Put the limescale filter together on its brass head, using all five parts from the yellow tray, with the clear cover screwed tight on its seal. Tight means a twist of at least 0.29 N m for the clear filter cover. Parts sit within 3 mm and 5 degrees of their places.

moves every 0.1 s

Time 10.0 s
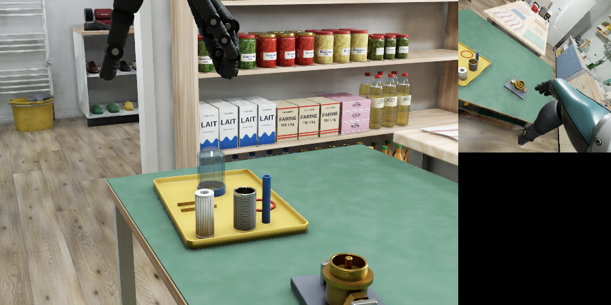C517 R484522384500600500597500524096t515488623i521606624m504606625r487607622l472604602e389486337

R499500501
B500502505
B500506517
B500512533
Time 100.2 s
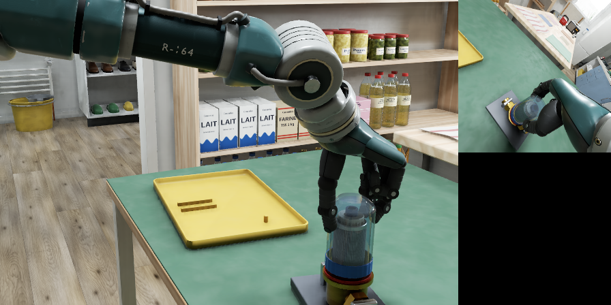C517 R537571400499600500588501548050t516513624i524577625m506577625r490540560l479540555e439505374

R498500498499536499500e496462510
R498500498500533500500r500501497l500501498
R498499498500532500500
R498499498499532500500e516456535
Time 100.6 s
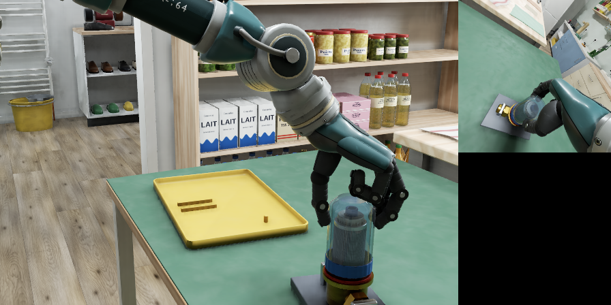C517 R537571400500600501600500501049t517513624i524577625m506577625r490541557l479541552e439488381

R498500498499532500500i499488498r499501499l500501499
R498500499499532500500
R497500499500536500500
R497500498500542500500m500489498r500501499l500501499e524488538
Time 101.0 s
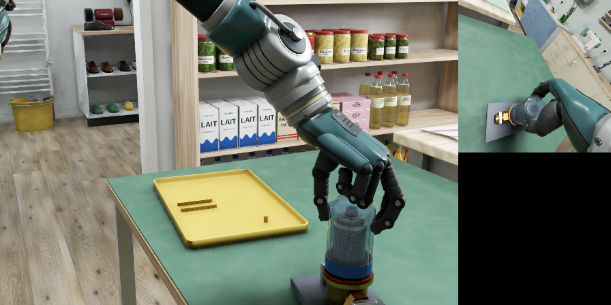C517 R537571400500600501588500452049t517513624i524577625m506577625r490542557l478542552e447473398

R497500498499548500500
R497500498499552500500
R497500499499555500500e532513532
R497500499500555501500
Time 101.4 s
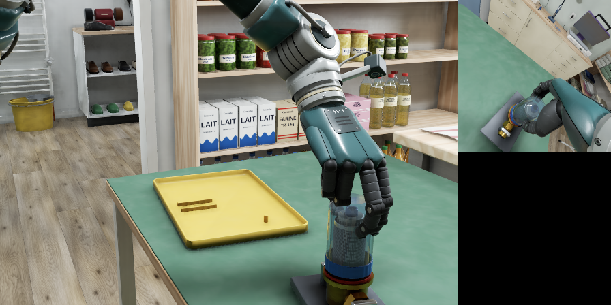C517 R537571400501600500539500408049t517512624i524576625m506576625r490543556l478542551e459473413

R497500500500555501500t499512499i499494499m500494499e533526527
R496500500500555500500t500502500i500499500m500499500
R496500501500538500500t501500500i500502500m500501500
R497500500500496501500t501499500i500502500m500502500
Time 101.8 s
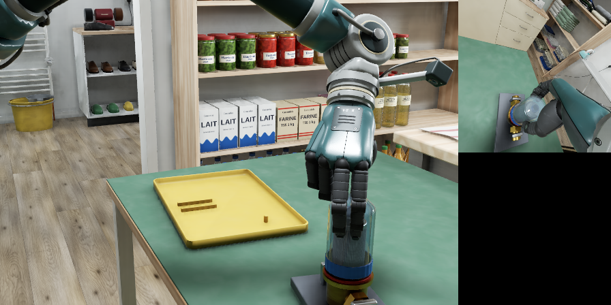C517 R537571399501600500468500405053t517510624i524578625m506578625r490543556l478542551e470483422

R498499500500460501500t500499500i500503500m500502500e482481486
R498498500500445500500t499499500i500503500m500503500
R499498501500443500500t498496500i500507500m500507500r500499502l500499502e472479473
R500499501500443500500t498496500r500499504
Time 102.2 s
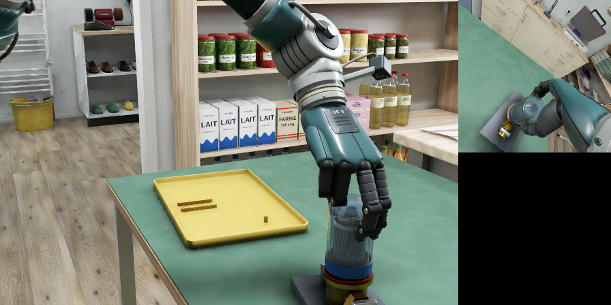C517 R536571399500600500533500406059t517508624i524582625m506582625r490542557l478542551e460474414

R500499502500444500500t499499500r500497505l501498505e472493466
R499499502500447499500t499502500r500499506l500499503
R499499502500450499500l501498505
R499499502500457499500r500501503
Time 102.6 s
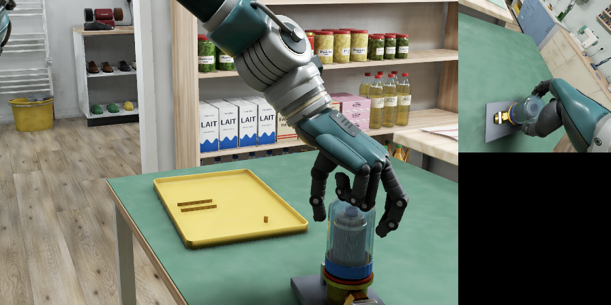C517 R537571400500600500593500464063t515507624i524585625m506585625r490540564l479539557e448473399

R499499501500464499500r500500502
R498499501500468500500r500500502l500500502
R498500501500468500500l500500501
R499500501500468500500
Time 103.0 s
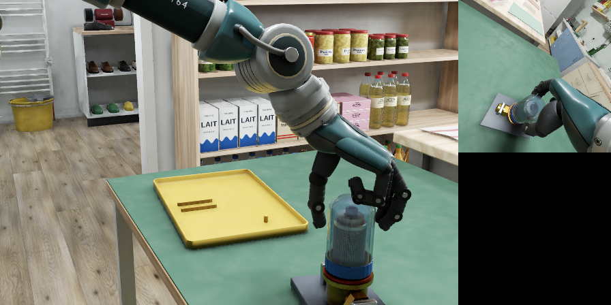C517 R537571400500600500599500511063t515508624i524585625m506585625r490540566l479539559e440486382

R499500501500468500500
R499499502500467500500
R499499502500463500500
R498499501500459499500
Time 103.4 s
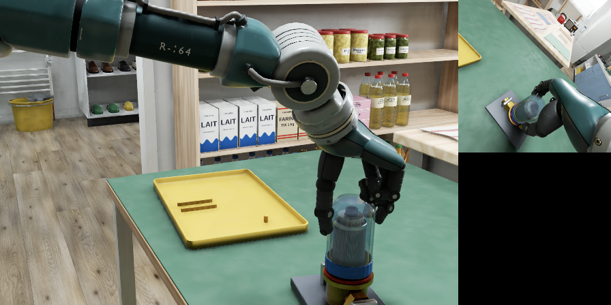C517 R537571400499600501581500559063t515508624i524585625m506585625r490540566l479539559e438504374

R498499501500455499500t500505500i499494500m500495500
R499498501499449499500
R499499501499456500500t500505500i500495500m500495500
R498501501499476501500t500504500i500495500m500495500
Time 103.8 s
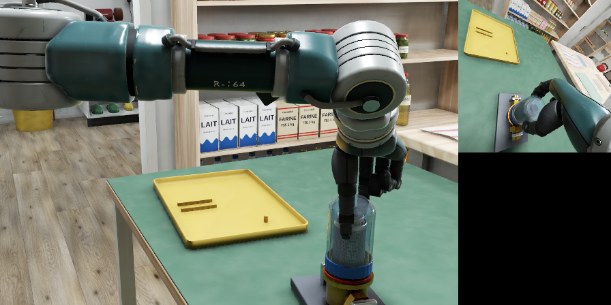C517 R537571401500600501530499595054t517511624i524579625m506580626r490540566l479539559e450519380

R498500500t499500500i500495500m500495500
Ri500495500m500495500
Rt499505500i500499500m500498499
Rt499513499i500497500m500496499r500500498l500500498
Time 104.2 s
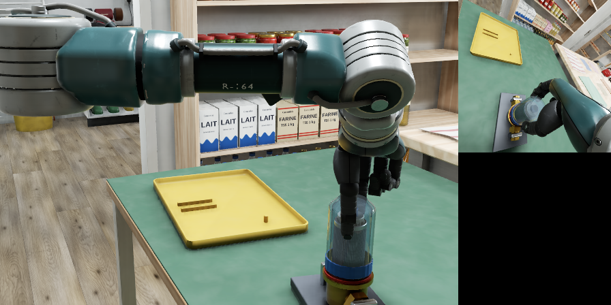C517 R537571401500600500528500596052t517510625i524577625m506577625r490540566l479539559e452521381

R498500499500503500500t500520498i499493499m500493498r500500497l501500497
R499500499500521499500t500520498i499491499m500491498r500500497
R499500499500541499500t500521497i499489498m499489497r500500497l501501497
R499500499500549500500r500500497
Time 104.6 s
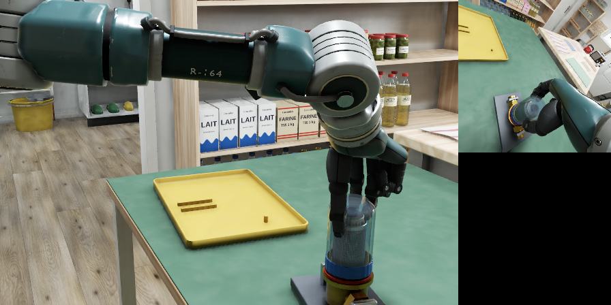C517 R537571400500600500563500578049t516513625i524577625m506578625r490540562l479540556e445514376

R499500498500547500500r500500497l500500498
R499500498500542499500t501520497r500500497l500500498
R499500498500537499500
R499500498499534500500r500501497l500501498e501461515
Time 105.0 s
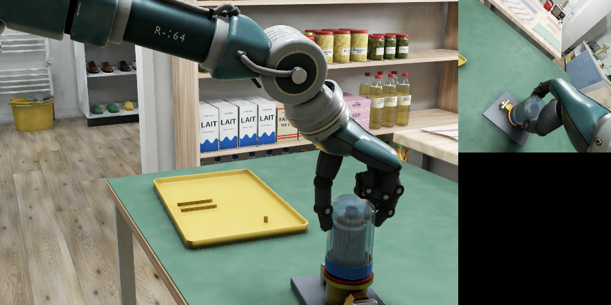C517 R537571400500600501596500530049t517513625i524577625m506578625r490540559l479540553e437499375

R498500498499533500500
R498500498499532499500
R498500498500531499500r500501499l500501499
R498500499500531500500
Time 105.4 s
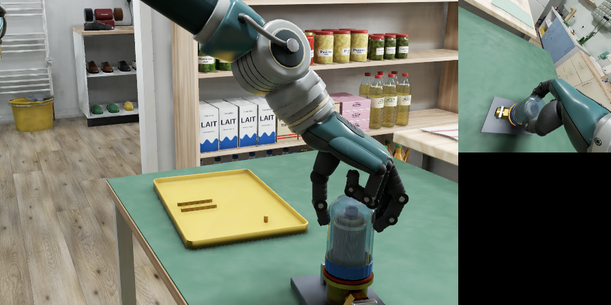C517 R537571400500600501599500483049t517513625i524577625m506577625r490542557l479541551e442480388

R498500499500533500500
R498500499499540500500r499501499e524482540
R497500498499546500500
R497500498499551500500e529500536
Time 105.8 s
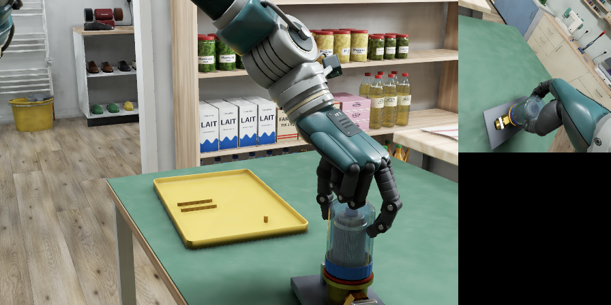C517 R537571400500600501571500430049t517513625i524577625m506577625r490543556l478541551e451472404

R497500498500554500500
R497500499499556500500e532516532
R496500499500556500500t499516498i499492499m500492498
R496500499500555501500t500507500i499497500m500497500e532530527
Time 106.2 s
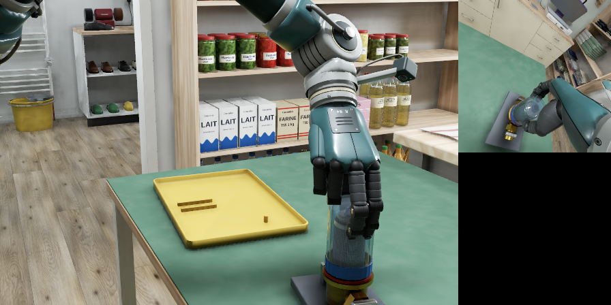C517 R537571399501600500497500400050t517512625i524576625m506577625r490543556l478541551e464477417

R496500500500550501500t501500500i500501500m500501500
R497500501500514501500t501500500i500502500m500502500
R498500500500472500500t500499500i500503500m500503500
R498498499500449500500t499499500i500503500m500503500e476475479
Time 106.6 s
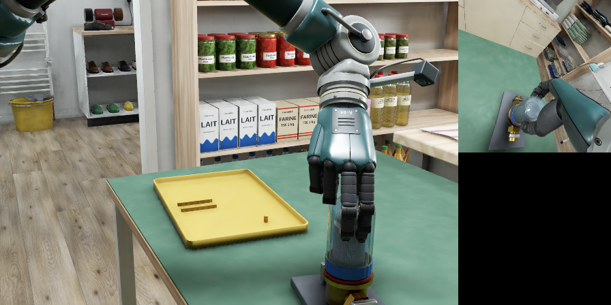C517 R537572399500600500495500400055t519509625i524579625m506579625r490543556l478541551e467480420

R498498500500444500500t498497500i500506500m500506500r500500501l500500501
R499499502500443500500t497497500i500506500m500506500r500500503e472484471
R500500502500443500500t497498500i500505500r500499503l501498505
R500499502500445499500t498501500r500498506l500499503e473498465
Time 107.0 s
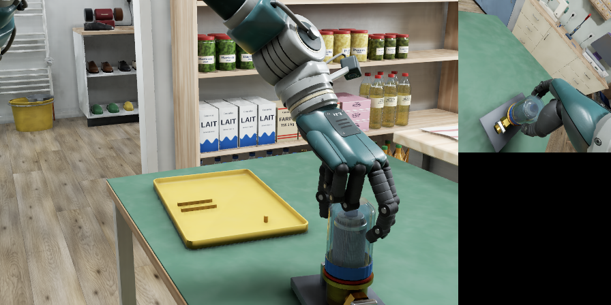C517 R537572399500600500562500422064t516506625i524585625m506585625r490542559l478541553e455472408

R499500502500449499500l501498504
R498499502500455499500r500500504l501498503
R499499501500463499500r500500502l501499503
R499499500500468500500r500500502
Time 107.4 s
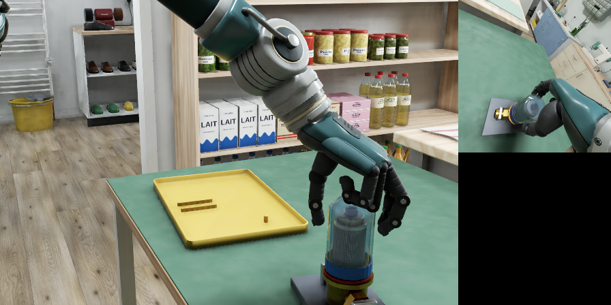C517 R537572400500600500598500482063t515507625i524586625m506586625r490541564l479538558e445476393

R499499500500469500500
R499499501500468500500r500500501l500500501
R498500501500468500500r500500501
R498500502500468500500
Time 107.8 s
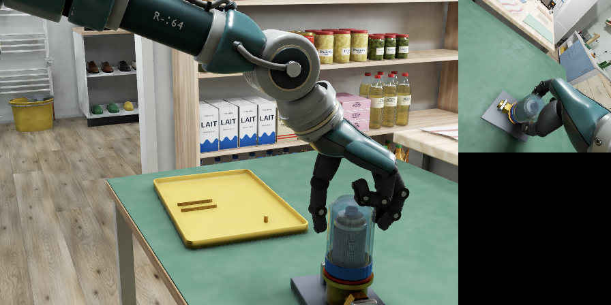C517 R537572399499600501596500528063t515507625i524586625m506586625r490540566l479539559e438494377

R499499502499465500500
R499498502499461499500
R499499501500457499500t500501500i499497500m500498500
R499499501500452500500t500504500i499495500m500495500
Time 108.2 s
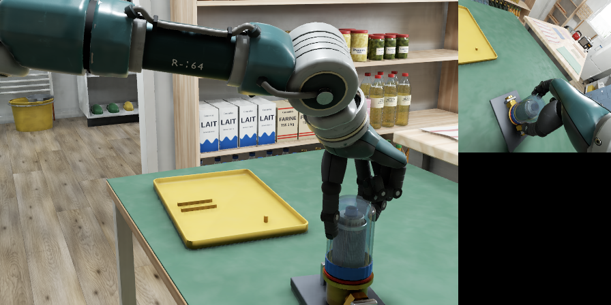C517 R537571400500600500564500577062t515508625i524584625m506585625r490540566l479539559e441510375

R499500501500450500500i500495500
R498501501500465500500t500504500i500495500m500495500
Rt500504500i500495500m500495500
R497499499t499499500i500495500m500495500
